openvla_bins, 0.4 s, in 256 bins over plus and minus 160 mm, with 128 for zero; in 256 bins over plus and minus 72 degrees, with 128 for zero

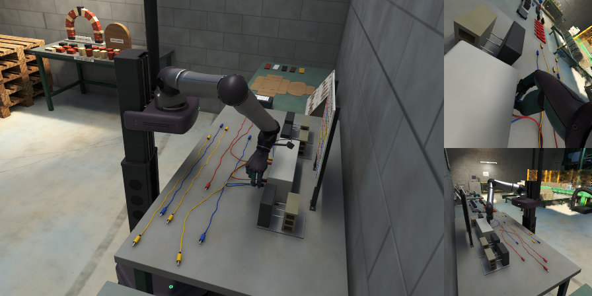R 150 147 1349, -5 86 51, -47 43 -77, 7, tips 13 34 124, 25 56 126, 6 56 125, -10 42 56, -22 42 51. Base. Camera 855, 5 -86 -51

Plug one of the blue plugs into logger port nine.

134 129 127 128 128 128 0 128 129 127 127 127 127 128 127 127 128 128 128 128 128 128 128 128 128
